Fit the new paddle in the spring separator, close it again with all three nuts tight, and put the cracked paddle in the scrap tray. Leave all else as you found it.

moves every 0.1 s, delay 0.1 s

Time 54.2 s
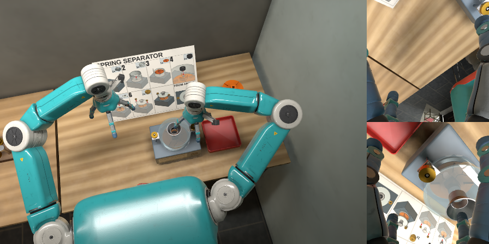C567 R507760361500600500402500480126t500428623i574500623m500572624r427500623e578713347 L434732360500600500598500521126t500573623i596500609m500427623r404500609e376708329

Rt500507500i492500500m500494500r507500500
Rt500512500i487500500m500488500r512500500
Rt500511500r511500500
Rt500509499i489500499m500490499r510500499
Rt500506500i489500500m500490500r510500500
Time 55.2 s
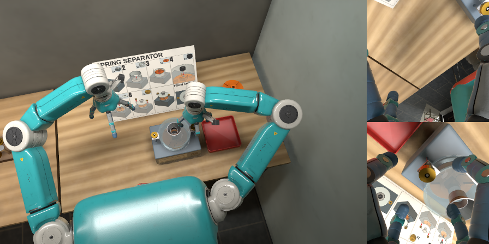C567 R507760361500600500402500480082t500449623i542500623m500544624r456500623e578713347 L434732360500600500598500521126t500573623i596500609m500427623r404500609e376708329

Rt500509500i488500500m500488500r512500500
Rt500509500i488500500m500487500r512500500
Rt500511500i488500500m500487500r513500500
Rt500512500i495500500m500492500r511500500
Rt500512500i495500500m500494500r506500500
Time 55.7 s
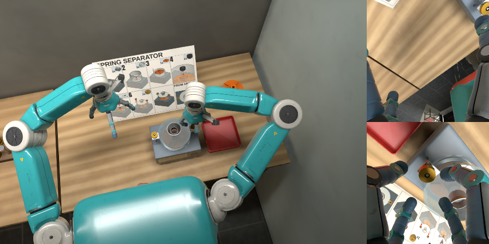C567 R507760361500600500402500480049t500464624i526500623m500527624r473500624e578713347 L434732360500600500598500521126t500573623i596500609m500427623r404500609e376708329

Rt500513500i496500500m500496500r504500500
Rt500503499i494500498m500493498r506500498
Rt500502500i498500500m500498500r502500500
Rt500503499i498500499m500497499r503500499
Rt500507498i494500498m500493497r506500497
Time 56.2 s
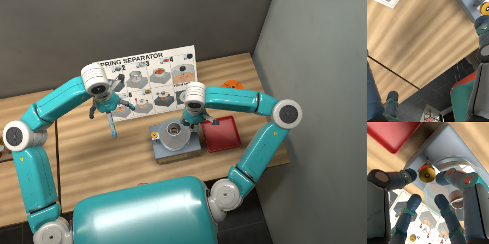C567 R507760361500600500402500480035t500474623i522500623m500522623r479500623e578713347 L434732360500600500598500521126t500573623i596500609m500427623r404500609e376708329

Rt500502500i501500500m500501500r499500500
Rt500502499i496500499m500497499r503500499
Rt500499501i503500502m500504502r496500502
Rt500500501m500503501
Ri503500501
Rt500498500i504500500m500504500r495500500
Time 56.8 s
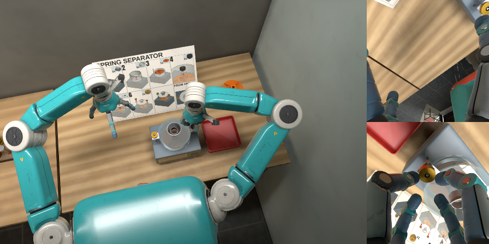C567 R507760361500600500402500480031t500477623i522500623m500522623r478500623e578713347 L434732360500600500598500521126t500573623i596500609m500427623r404500609e376708329

R501501499
R501504499t500498500i503500500r497500500
R501505500
R500505500
R500505500
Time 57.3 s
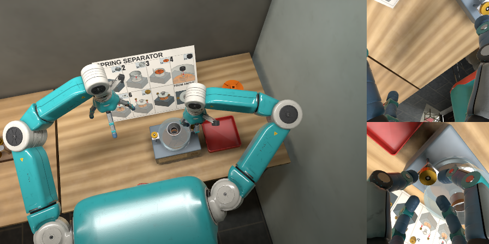C567 R507762361500600500402500480036t500475623i525500623m500525623r475500623e578714347 L434732360500600500598500521126t500573623i596500609m500427623r404500609e376708329

R500505499
R500504499
R500504499
R500504500
R500504500
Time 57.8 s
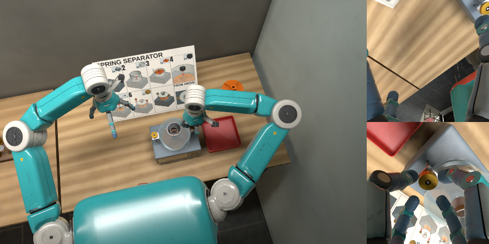C567 R507765361500600500402500480036t500475623i525500623m500525623r475500623e578715347 L434732360500600500598500521126t500573623i596500609m500427623r404500609e376708329

R501504499
R501504499
R500505499
R500505499
R500505499501500500500
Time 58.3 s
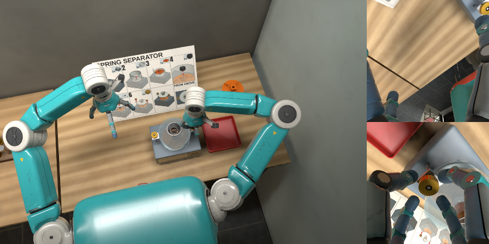C567 R507768361500600500402500480036t500475623i525500623m500525623r475500623e578717348 L434732360500600500598500521126t500573623i596500609m500427623r404500609e376708329

R500504499
R500503499
hold
hold
Rt500501500i499500500r501500500
R500499499t500509500i491500500m500491500r509500500
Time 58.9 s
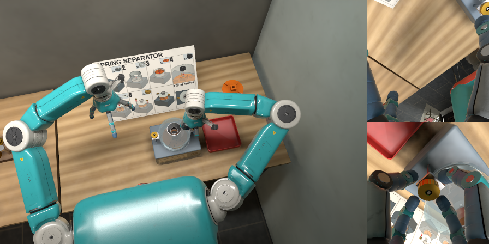C567 R507770361500600500402500480036t500475623i525500623m500525623r475500623e578717348 L434732360500600500598500521126t500573623i596500609m500427623r404500609e376708329

Rt500503499i496500499m500497499r504500499
Rt500508496i488500495m500488495r512500495
Rt500505500i499500500m500495500r505500500
Rt500501501i502500501m500501501r502500501
R500498499t500502499i494500498m500496499r504500499
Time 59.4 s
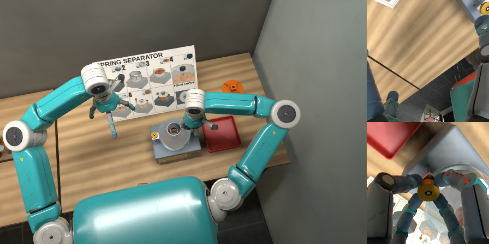C567 R507770361500600500402500480024t500481623i521500623m500519623r482500623e578717348 L434732360500600500598500521126t500573623i596500609m500427623r404500609e376708329

Rt500509494i483500491m500486492r513500492
Ri484500492m500485492r514500492
hold
Ri486500494
hold
Rt500509496i485500493m500486493r514500493
hold
Rt500510495m500485492r515500492
Ri484500492m500484492
R500498498500495500500i483500492m500484491r516500491
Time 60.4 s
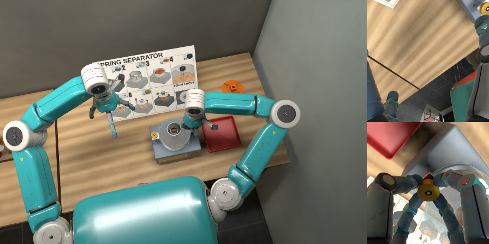C567 R507770361500600500402500480021t500482622i519500622m500517621r484500621e578717348 L434732360500600500598500521126t500573623i596500609m500427623r404500609e376708329

R500498498500487500500t500511495
R500498498500478500500m500483491
R500498498500469500500t500512494i483500491r517500490
R500498498500461500500t500512493i482500490m500482489r519500489e501501500
R500498498500454501500t500513493i481500490m500481489
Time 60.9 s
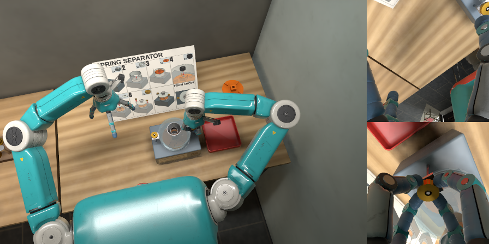C567 R507770361500600500416500445021t500482622i518500622m500517621r484500621e578718348 L434732360500600500598500521126t500573623i596500609m500427623r404500609e376709329

R500498498500450501500
R500498498500449500500
R500498499500449500500
R500498499500450500500
R500498499501450500500
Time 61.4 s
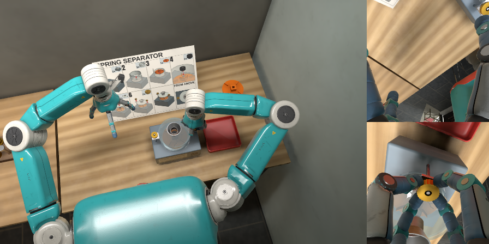C567 R507770361500600500493500400021t500482621i518500622m500517621r484500621e578722349 L434732360500600500598500521126t500573623i596500609m500427623r404500609e376708329

R500498499500449500500e500503501
R500498499500450500500
R500498500500450500500
R500498500500450501500
R500498500500450501500
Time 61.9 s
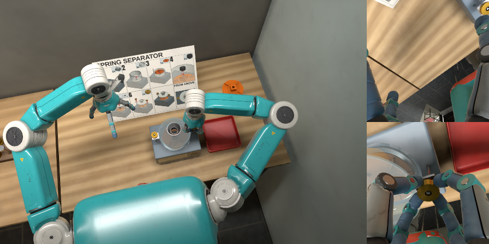C567 R507770361500600500576500435021t500483621i518500622m500517621r484500621e578724350 L434732360500600500598500521126t500573623i596500609m500427623r404500609e376709329

R499497500500450500500e499503502
R499498499500450500500
R499498499500449500500
R499498499501449500500
R499498499500449500500i482500491m499480489r519500488
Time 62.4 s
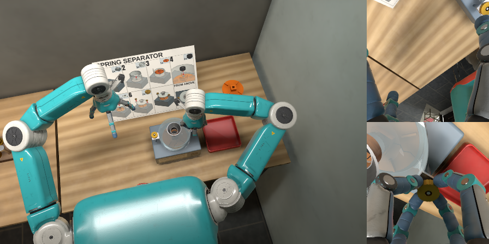C567 R507770361500600499597500523021t500483621i518500622m500517621r484500621e578727351 L435732360500600500598500521126t500573623i596500609m500427623r404500609e376708329

R499498499500450501500
R499498499500450501500m499480488e498504501
R499498499500449500500m499480488
R499498499500449500500m499480488
R499498499500449500500m499480488
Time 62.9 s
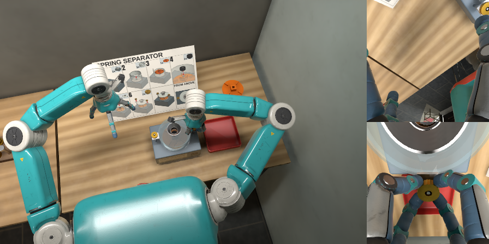C567 R507770361500600500540500592021t500483621i518500622m500517621r484500621e578730351 L434732360500600500598500521126t500573623i596500609m500427623r404500609e376708329

R499498499500449500500m499480488
R498498499500449500500m499480488e498502501
R498498499500449500500m498480489
R499498498500450500500i483500492m498481489e500495499
R499498498500455500500m498481489
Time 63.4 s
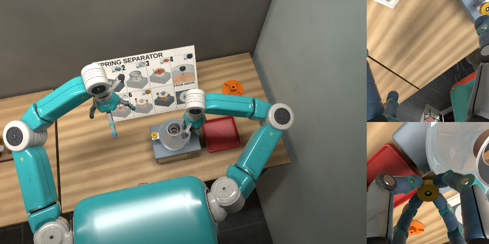C567 R508770361501600500450500587021t500483621i518500622m500517621r484500621e577731352 L435732360500600500598500521126t500573623i596500609m500427623r404500609e376708329

R499498498500464500500m498481489
R499498498500477500500m498480489
R499498498500490500500m498480489
Rm498481489
Rm498481489
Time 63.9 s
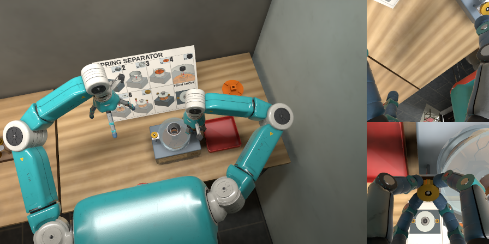C567 R508770361501600500417500555021t500483621i518500622m500517621r484500621e577732352 L435732360500600500598500521126t500573623i596500609m500427623r404500609e376708329

Ri484500492m498481489r519500489
Rt500506497i492500497m499491496r509500496
Rt500499500i500500501m500500501r500500501
Rt500498500i502500500m500502500r499500500
Rt500498500i503500500m500502500r498500500
Ri502500499r499500499
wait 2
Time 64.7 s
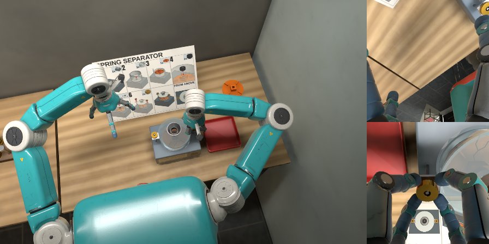C567 R507770361500600500417500556026t500480622i521500622m500519622r480500622e577732352 L434732360500600500598500521126t500573623i596500609m500427623r404500609e376709329

R500499499500502500500
R500499499500511500500r501500499
R500498500500523500500e502493498
R500498500500537500500
R500498499500548500500
R500498499500552500500
